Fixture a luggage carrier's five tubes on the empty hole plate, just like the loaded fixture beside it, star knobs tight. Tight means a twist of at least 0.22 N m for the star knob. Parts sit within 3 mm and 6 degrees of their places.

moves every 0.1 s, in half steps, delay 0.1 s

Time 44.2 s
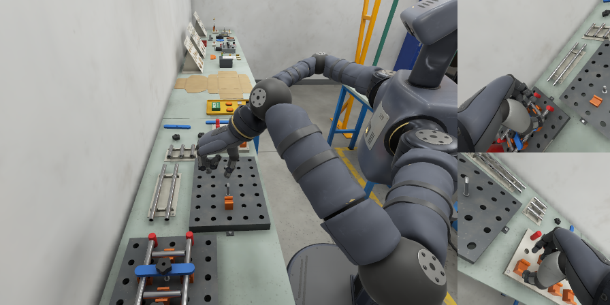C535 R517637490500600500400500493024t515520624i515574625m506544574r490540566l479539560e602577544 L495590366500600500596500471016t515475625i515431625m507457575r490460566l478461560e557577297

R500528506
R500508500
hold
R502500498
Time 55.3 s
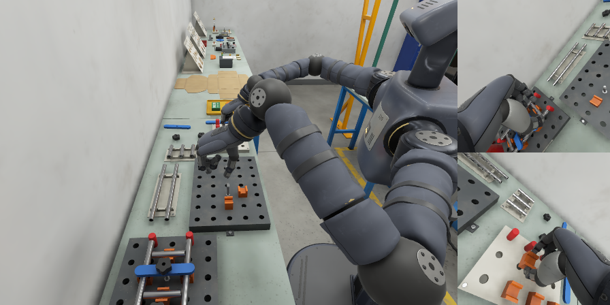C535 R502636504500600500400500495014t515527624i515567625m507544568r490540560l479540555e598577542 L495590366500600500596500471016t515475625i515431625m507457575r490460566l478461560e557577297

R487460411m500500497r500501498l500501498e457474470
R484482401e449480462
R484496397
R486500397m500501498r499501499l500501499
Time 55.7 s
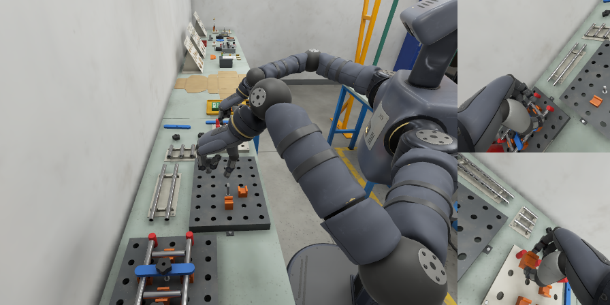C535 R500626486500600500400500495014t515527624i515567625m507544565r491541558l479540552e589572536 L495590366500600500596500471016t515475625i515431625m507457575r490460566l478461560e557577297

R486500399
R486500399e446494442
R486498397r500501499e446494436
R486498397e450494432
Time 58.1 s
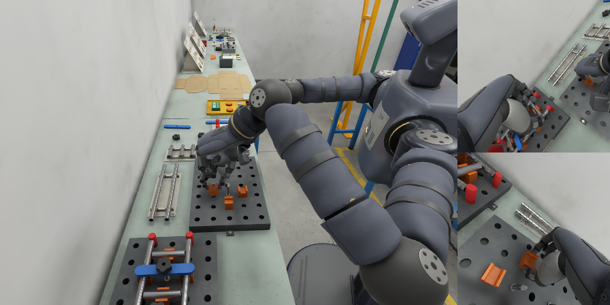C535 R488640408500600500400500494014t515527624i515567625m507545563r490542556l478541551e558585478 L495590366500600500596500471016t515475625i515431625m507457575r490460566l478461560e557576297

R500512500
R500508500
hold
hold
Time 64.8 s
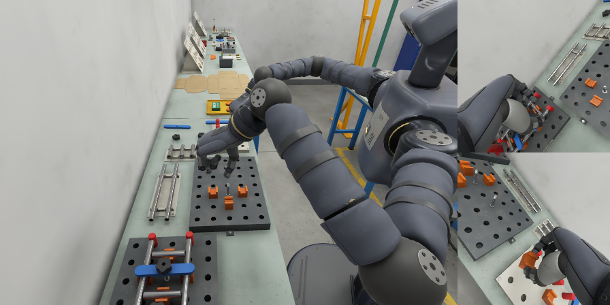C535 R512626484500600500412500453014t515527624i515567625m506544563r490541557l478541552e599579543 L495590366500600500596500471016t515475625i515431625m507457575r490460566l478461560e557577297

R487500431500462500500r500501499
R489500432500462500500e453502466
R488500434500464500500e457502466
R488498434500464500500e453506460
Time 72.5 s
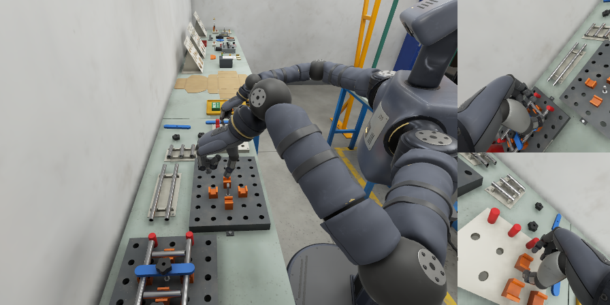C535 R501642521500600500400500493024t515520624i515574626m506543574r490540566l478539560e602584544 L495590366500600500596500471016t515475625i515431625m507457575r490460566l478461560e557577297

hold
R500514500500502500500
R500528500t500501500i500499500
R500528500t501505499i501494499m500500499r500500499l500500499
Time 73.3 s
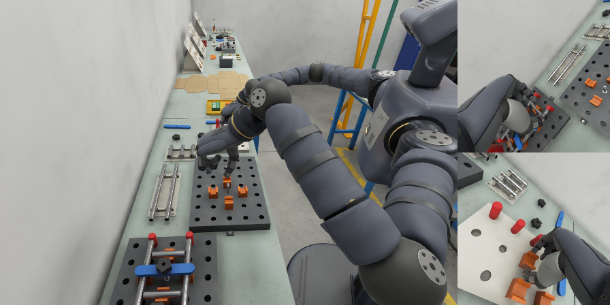C535 R501647521500600500400500494021t515522624i515572625m506543574r490540566l479539560e602586544 L495590366500600500596500471016t515475625i515431625m507457575r490460566l478461560e557577297

R500500500t500504500i500495500
hold
Rt500503500i500495500
Rt500503500i500499500
Rt500501500i500497499
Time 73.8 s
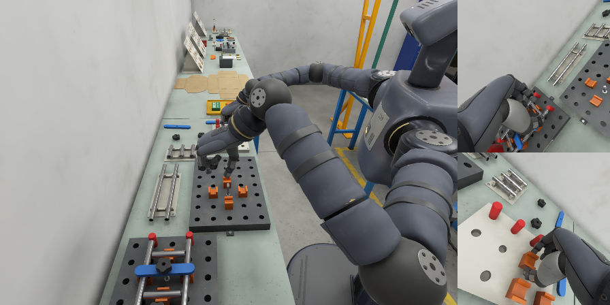C535 R501647520500600500400500494016t516525624i515568626m506543575r490540566l479539560e602586544 L495590366500600500596500471016t515475625i515431625m507457575r490460566l478461560e557577297

Rt500507499i501492498m500500498r500500498l500501498
Rt501512497i502486496m500500497r500500497l500500497
R500496500t501513496i502486496m500500497r500500497
R502476498t501514496i502486496m500500497r500500497l501500497
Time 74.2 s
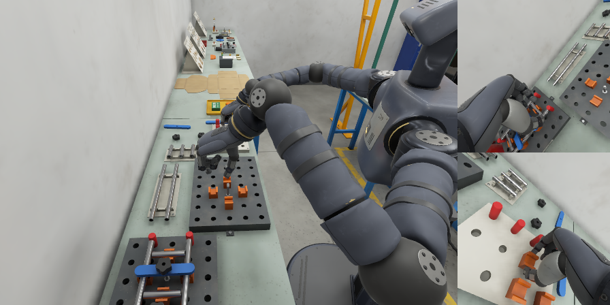C535 R501647521500600500400500494014t516526624i516566625m507544572r490540564l479539558e602586544 L495590366500600500596500471016t515475625i515431625m507457575r490460566l478461560e557577297

R502452496m500500497r500500497e504474504
R502428488m500500497r500500497l501501498e504468504
R503416474m500500497r500500497l500500498e500464502
R506426448
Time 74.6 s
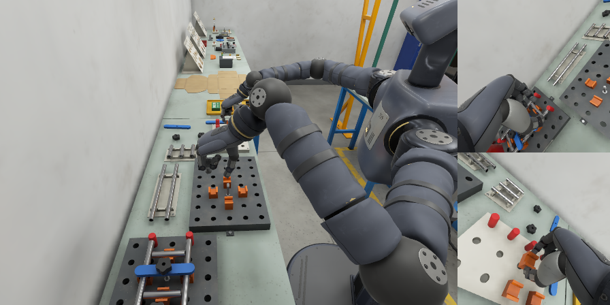C535 R502636519500600500400500494014t516527624i516566625m507544569r490540561l479540555e602582544 L495590366500600500596500471016t515475625i515431625m507457575r490460566l478461560e557576297

R509448422m500500497r500501497l500500498
R509472406
R512490400m500500497r500501498l500501498
R512498400e467490479
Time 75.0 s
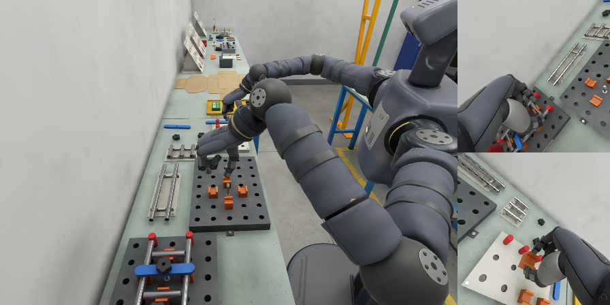C535 R504626501500600500400500494014t516527624i516566625m507544565r490541558l479540553e599577543 L495590366500600500596500471016t515475625i515431625m507457575r490460566l478461560e557576297

R512500398m500501498r499501499l500501499
R512500398
R512500396
R512500396r500501499l500501499
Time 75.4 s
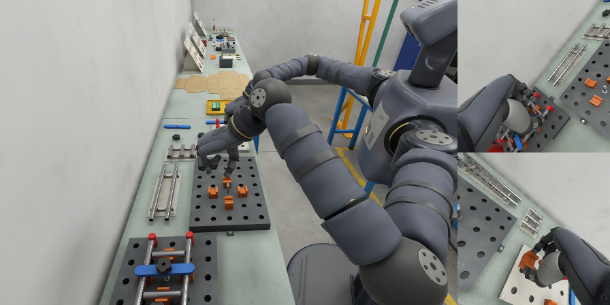C535 R506626479500600500400500494014t516527624i516566625m507545563r490542557l478541551e591576538 L495590366500600500596500471016t515475625i515431625m507457575r490460566l478461560e557577297

R514498398e451494458
R514498400e452492454
R512500398e450496448
R512506398e448502440
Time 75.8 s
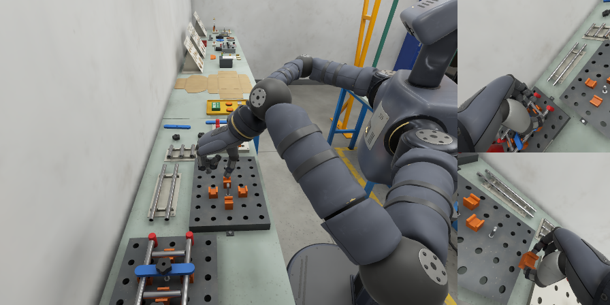C535 R509626457500600500400500494014t516527624i516566625m507545563r490543556l478542551e580575528 L495590366500600500596500471016t515475625i515431625m507457575r490460566l478461560e557577297

R512512402e452502438
R509530418
R508548440500498500500
R505554468
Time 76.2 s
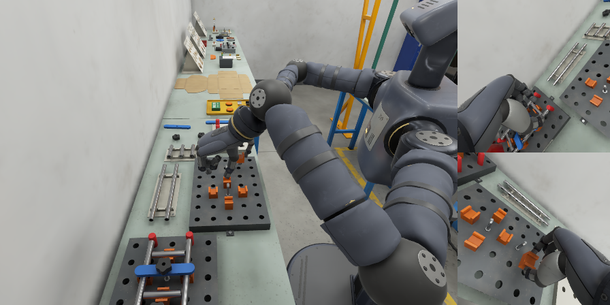C535 R511631437500600501400500494014t516527624i516566625m507545563r490543556l478542551e570577515 L495590366500600500596500471016t515475625i515431625m507457575r490460566l478461560e557577297

R502548490
R502528498
hold
hold
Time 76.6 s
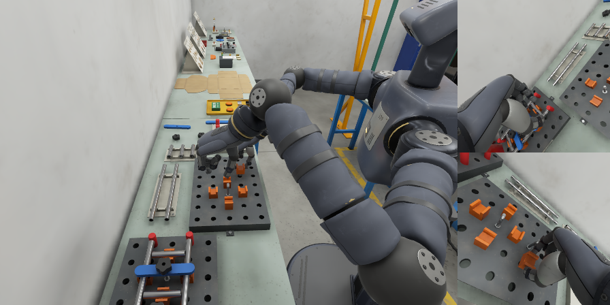C535 R512639435500600500400500494014t516527624i516566625m507545563r490543556l478542551e568583511 L495590366500600500596500471016t515475625i515431625m507457575r490460566l478461560e557577297

R500498500
hold
hold
R500498502
hold
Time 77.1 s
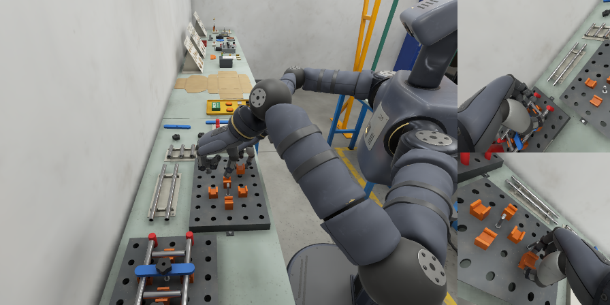C535 R512639435500600500400500493014t516527624i516566625m507545563r490543556l478542551e568583511 L495590366500600500596500471016t515475625i515431625m507457575r490460566l478461560e557577297

hold
hold
R500502500
R498504500
R498506500
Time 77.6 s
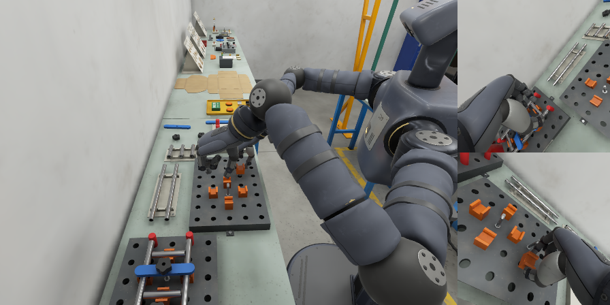C535 R512639435500600500400500493014t516527624i516566625m507545563r490543556l478542551e568583511 L495590366500600500596500471016t515475625i515431625m507457575r490460566l478461560e557577297

R500506500
R502510502
R502512502
R500508500
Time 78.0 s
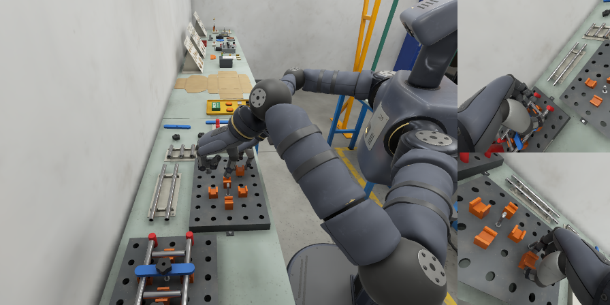C535 R512641435500600500400500493014t516527624i516566625m507545563r490543556l478542551e568584511 L495590366500600500596500471016t515475625i515431625m507457575r490460566l478461560e557577297

R500502500
hold
hold
R500504500
R500508500
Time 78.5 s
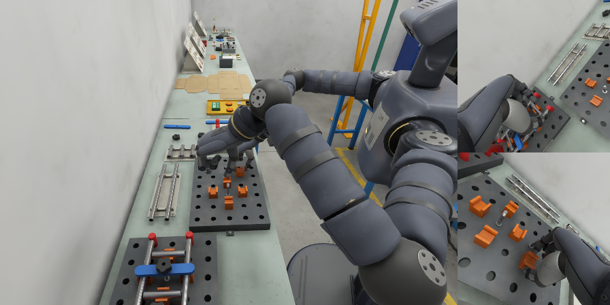C535 R511642435500600500400500493014t516527624i516566625m507545563r490543556l478542551e568585511 L495590366500600500596500471016t515475625i515431625m507457575r490460566l478461560e557577297

R500508500
R500508500t501510498i501490498
Rt500503499i500497499
Rt500499500i500501500
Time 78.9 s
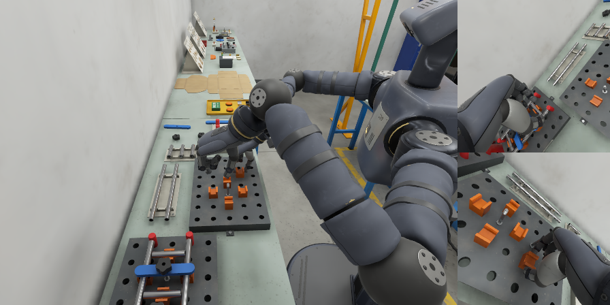C535 R511644435500600500400500493015t516527624i516567625m507545563r490543556l478542551e568586511 L495590366500600500596500471016t515475625i515431625m507457575r490460566l478461560e557577297

Rt500498500i500502500
hold
hold
R500494500t500497500i500503500
R502470502e502474508
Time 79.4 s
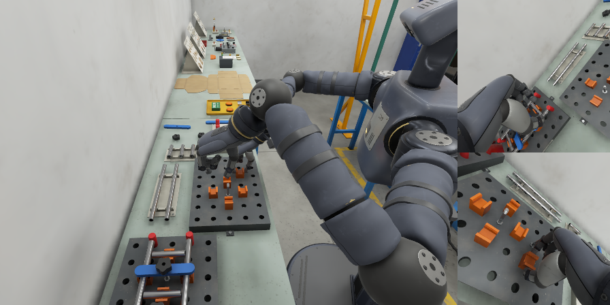C535 R511644435500600500400500493018t515524624i515569625m507545563r490543556l478542551e568586511 L495590366500600500596500471016t515475625i515431625m507457575r490460566l478461560e557577297

R502442510t500497500i500503500m500500502r500499501l500499501
R503436538i500502500m500499506r500497503l501497503
R504446568t500498500i500502500m500498507r500498506l500499504
R505466592498500500500m500499507l500499503
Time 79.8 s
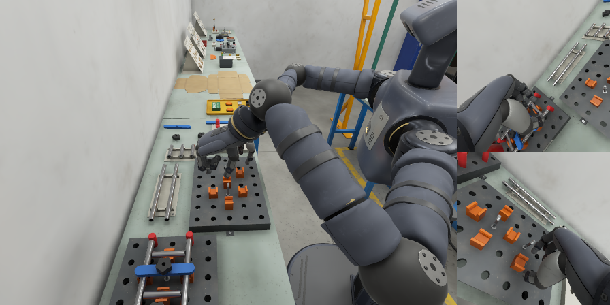C535 R512634438500600501400500493022t515521624i515572625m507544566r490541557l478540552e569580514 L495590366500600500596500471016t515475625i515431625m507457575r490460566l478461560e557577297

R504486604m500500505r500500503l501500505e557490574
R504498606r500500502e563494570
R504500604m500501502r500500502l501500504e564496562
R506500602r500500502l500500502e566500558
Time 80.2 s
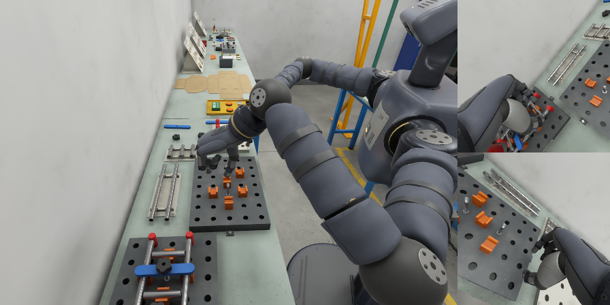C535 R512630460500600500400500493024t515520624i515574625m507543573r490540562l479539557e582577530 L495590366500600500596500471016t515475625i515431625m507457575r490460566l478461560e557577297

R506500604r500500502e566500552
R504500606r500500502e564502544
R504500606e563500540
R506500604e561500534
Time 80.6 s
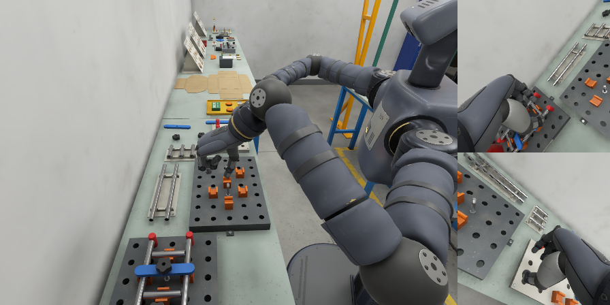C535 R513630483500600500400500493024t515520624i515574625m507544574r490540565l479539559e596577541 L495590366500600500596500471016t515475625i515431625m507457575r490460566l478461560e557577297

R504500604e555500528
R504502604e551500524
R504508602e545500520
R505526588
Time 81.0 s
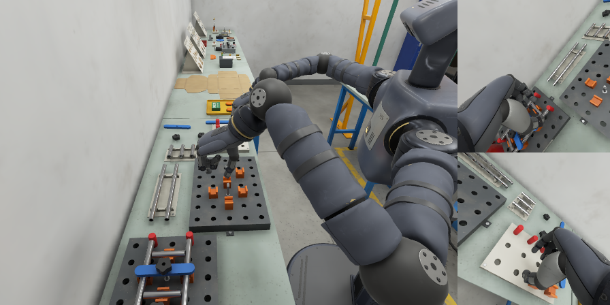C535 R514630506500600500400500493024t515520624i515574625m507544574r490540566l479539559e609577547 L495590366500600500596500471016t515475625i515431625m507457575r490460566l478461560e557577297

R503544570
R502552542
R501548518
R500528504
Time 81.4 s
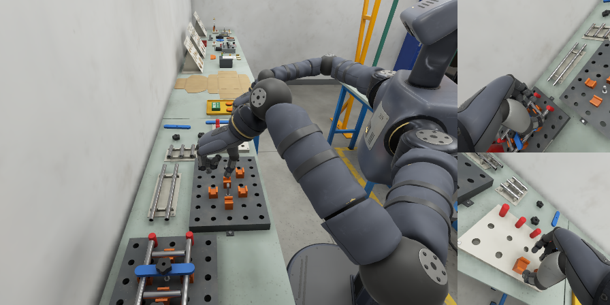C535 R515638521500600499400500493024t515520624i515574625m507544574r490540566l479539559e614580549 L495590366500600500596500471016t515475625i515431625m507457575r490460566l478461560e557577297

hold
hold
hold
R500500500
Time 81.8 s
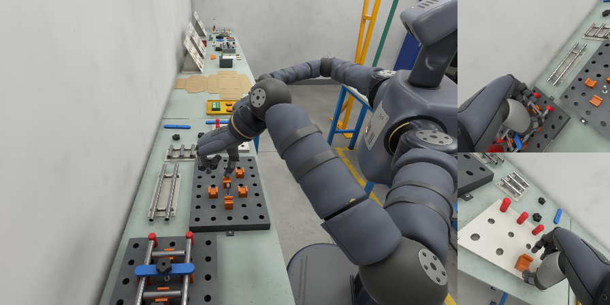C535 R515642521500600500400500493024t515520624i515574625m507544574r490540566l479539559e614581549 L495590366500600500596500471016t515475625i515431625m507457575r490460566l478461560e557577297

R500502500
R500514500
R502526500502500500500
R502526500t500504500i500496500
R500518500t500502500i500498500
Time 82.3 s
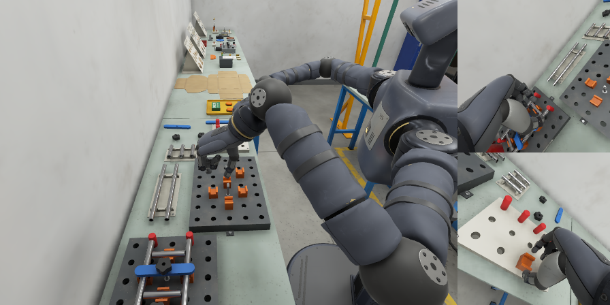C535 R515645521500600500400500494024t515520624i515574625m507544574r490540566l479539559e614583549 L495590366500600500596500471016t515475625i515431625m507457575r490460566l478461560e557577297

R500510500t500505500i500495500
Rt500499500i500501500
hold
Rt500502500i500496500
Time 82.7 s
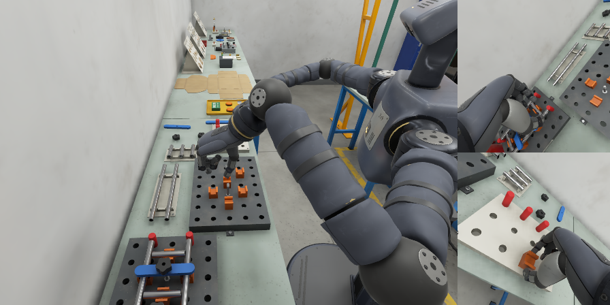C535 R515647521500600501400500493020t515523624i515571625m507544574r490540566l479539559e614584549 L495590366500600500596500471016t515475625i515431625m507457575r490460566l478461560e557577297

Ri500495500
hold
Rt500503501i500501500
Rt500503501i500501500
Rt500502500i500495499
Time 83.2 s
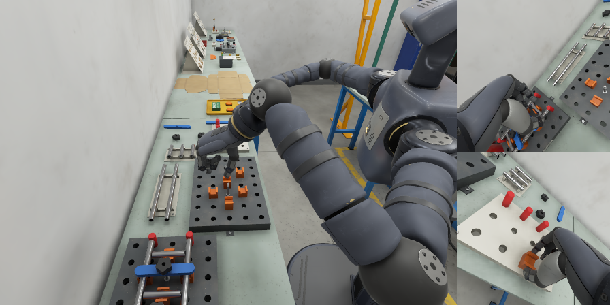C535 R515647521500600501400500493017t516525624i515568626m507544574r490540566l479539559e614584549 L495590366500600500596500471016t515475625i515431625m507457575r490460566l478461560e557577297

Rt500507498i501489498m500500498r500501498l500500498
Rt501512496i502484496m500500497r500500497
R500496500t501513496m500500497l501500497
R500474500t501515496i502485496m500500497r500500497
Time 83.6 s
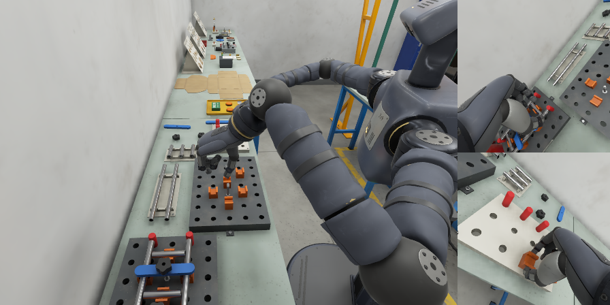C535 R515647521500600501400500493015t516526624i515567625m507544572r490541564l478539558e614584549 L495590366500600500596500471016t515475625i515431625m507457575r490460566l478461560e557577297

R500448496m500500497r500500497l501501498
R497424486m500500497l501501498
R491412470m500500497r500500497l500500498e486464497
R480426441m500500497l500500498
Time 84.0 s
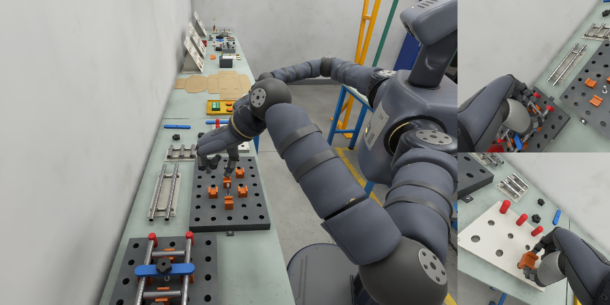C535 R515637520500600501400500494014t516527624i515566625m507544569r490540561l479540555e614581549 L495590366500600500596500471016t515475625i515431625m507457575r490460566l478461560e557577297

R473452417
R468478403m500500497r500501498l500501498
R466492399e429494465
R468500399e429494461
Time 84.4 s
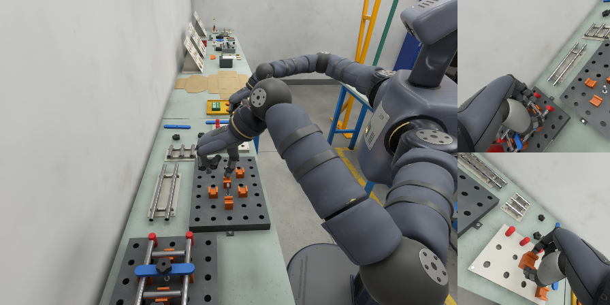C535 R509626504500600501400500494014t515527624i515566625m507544565r490540558l479540553e604576545 L495590366500600500596500471016t515475625i515431625m507457575r490460566l478461560e557577297

R468500399m500501498r500501499l500501499e432494457
R468500397e426496447
R468500397e430496443
R466498399r499501499
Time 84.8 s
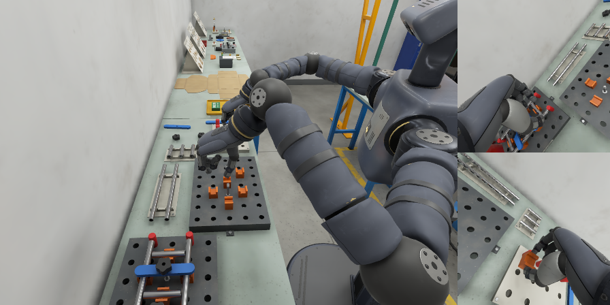C535 R502626482500600501400500493015t515527624i515566625m507545563r490542557l478542551e588575536 L495590366500600500596500471016t515475625i515431625m507457575r490460566l478461560e557576297

R468498399
R468498397
R468500397e441498422
R468502399e445496416
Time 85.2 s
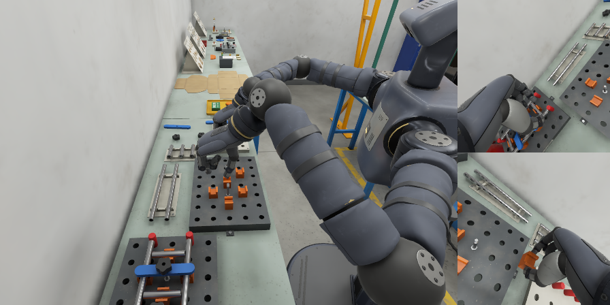C535 R495626459500600501400500493015t515527624i515566625m507545562r490542556l478542551e574575521 L495590366500600500596500471016t515475625i515431625m507457575r490460566l478461560e557577297

R470510403e453504418 Le502496500
R473530415e463520427
R478546433e474526439
R489556464e487530466
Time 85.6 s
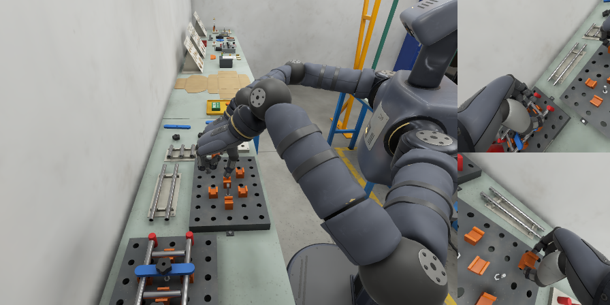C535 R488629438500600501400500493015t515527624i515566625m507545562r490542556l478542551e564576503 L494590366500600500596500471016t515475625i515431625m507457575r490460566l478461560e557576297

R496550488e498526490
R500528500
R502508502
hold
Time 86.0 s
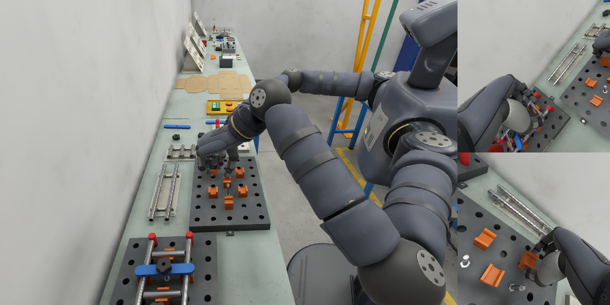C535 R487639433500600501400500493015t515527624i515566625m507545562r490542556l478542551e562581498 L494590366500600500596500471016t515475625i515431625m507457575r490460566l478461560e557577297

hold
hold
hold
R498502502
R498504500
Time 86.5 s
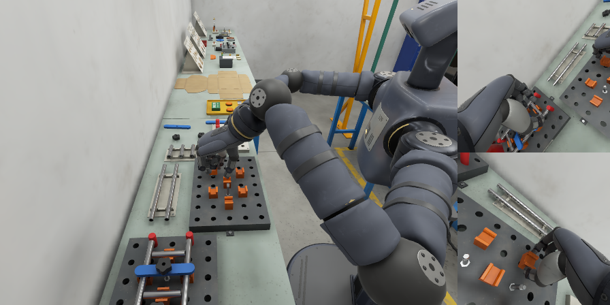C535 R487639433500600501400500493015t515527624i515566625m507545562r490542556l478542551e562581498 L494590366500600500596500471016t515475625i515431625m507457575r490460566l478461560e557577297

R498506500
R500506500
R500510500
R500512500
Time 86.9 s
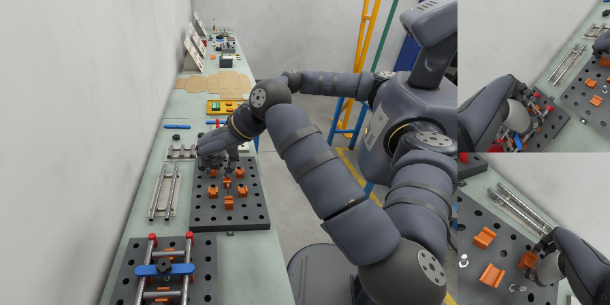C535 R486640433500600501400500494015t515527624i515566625m507545562r490542556l478542551e562582498 L495590366500600500596500471016t515475625i515431625m507457575r490460566l478461560e557577297

R502508500
hold
hold
hold
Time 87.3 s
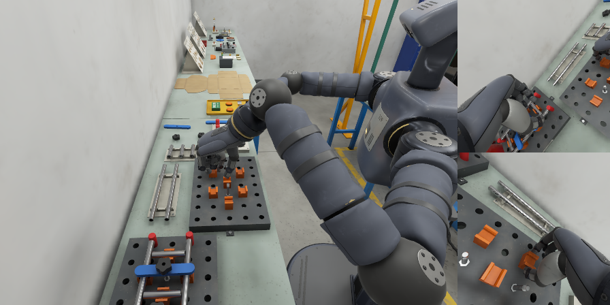C535 R487642433500600501400500493015t515527624i515566625m507545562r490542556l478542551e562583498 L495590366500600500596500471016t515475625i515431625m507457575r490460566l478461560e557577297

hold
R500504500
R500508500
R500508500
R500506500t501510498i501489497
R500504500t500504499i500496499
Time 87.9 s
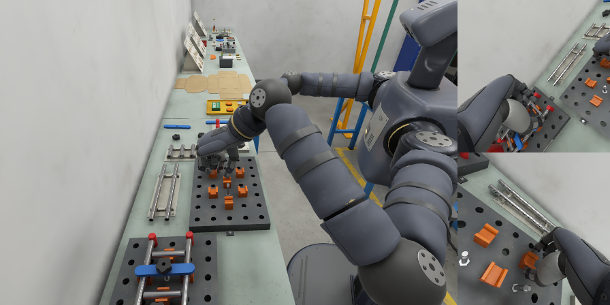C535 R486644433500600501400500493015t515527624i515566625m507545562r490542556l478542551e562584497 L495590366500600500596500471016t515475625i515431625m507457575r490460566l478461560e557577297

Rt500499500i500501500
Rt500498500i501502500
Rt500497500i500503500
Rt500498500i500502500
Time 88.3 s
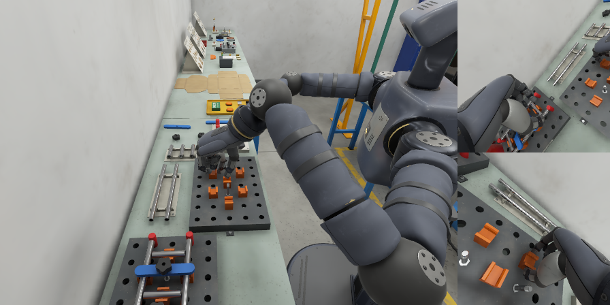C535 R486644433500600501400500493018t515524624i515568625m507545562r490542556l478542551e562584497 L495590366500600500596500471016t515475625i515431625m507457575r490460566l478461560e557577297

hold
Ri500501500m500499505r500498503l500500502
R502494500t500497500i500504500m500499506r500498506l500499503
R502470502m499500506r500498506
R502444508m499500506r500500503l501498505
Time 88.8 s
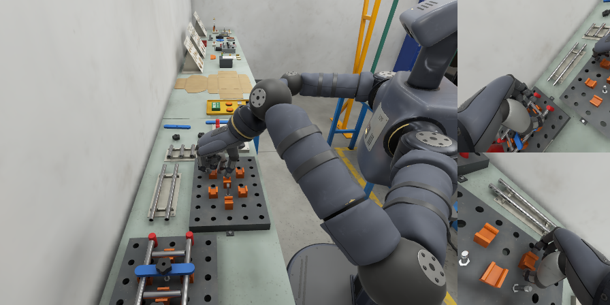C535 R486644433500600501400500493021t515522624i515571625m507544566r490541559l478541553e562584497 L495590366500600500596500471016t515475625i515431625m507457575r490460566l478461560e557577297

R509436534m500500505r500500502l500499503e515462539
R518444565m500499504r500500502l500500503e526464563
R523464587m500500502l500500502e537480577
R526486597498498500500m500500502r500500502e545492580
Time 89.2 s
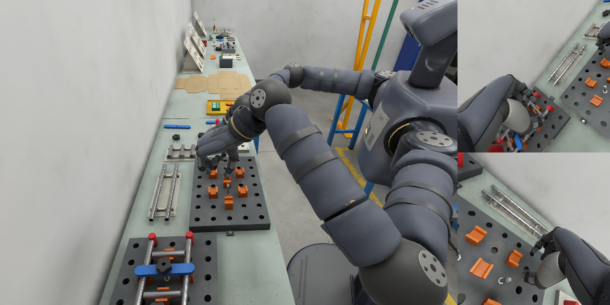C535 R488632440499600501400500493024t515520624i515574625m506544573r490540563l478540557e564577505 L494590366500600500596500471016t515475625i515431625m507457575r490460566l478461560e557576297

R528498599m500500501r500500502e549498580
R526500599l501500501e553500576
R526500599e556498568 Le500500502
R528500599l501499501
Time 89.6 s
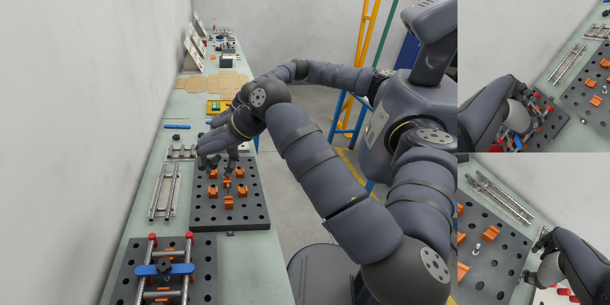C535 R494630462499600500400499493024t515520624i515574625m506544574r490540565l478540559e575576522 L495590366500600500596500471016t515475625i515431625m507457575r490460566l478461560e557576297

R528500599
R526500599
R526500599
R526500599e560496544
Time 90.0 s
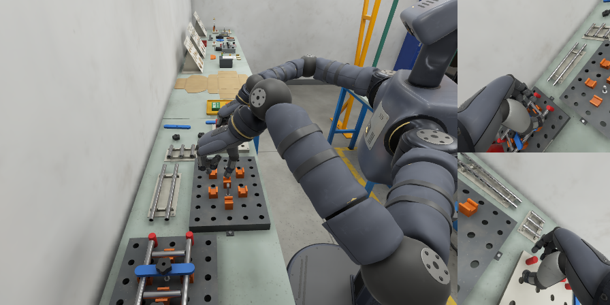C535 R500630484499600500400499493024t515520624i515574625m506544574r490540566l479539560e588577536 L495590366500600500596500471016t515475625i515431625m507457575r490460566l478461560e557576297

R526500599e561496540
R526498599e559500534
R528500599e557504530
R526500599e553502526
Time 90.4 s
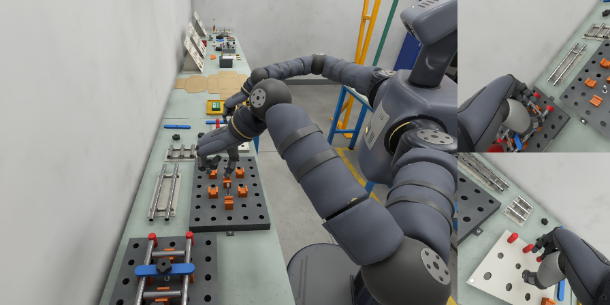C535 R506630505499600500400499493024t515520624i515574625m506544574r490540566l479539560e602577544 L495590366500600500596500471016t515475625i515431625m507457575r490460566l478461560e557576297

R526504599e549500522
R526510597500500498500
R523528583
R518544565
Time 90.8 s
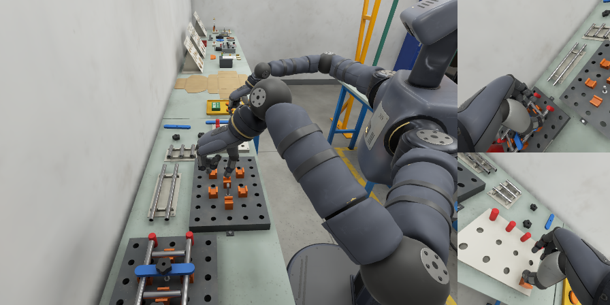C535 R512631527500600500400500492024t515520624i515574625m506544574r490540566l479539560e613577549 L495590366500600500596500471016t515475625i515431625m507457575r490460566l478461560e557576297

R511550538
R503546516
R502528504
hold
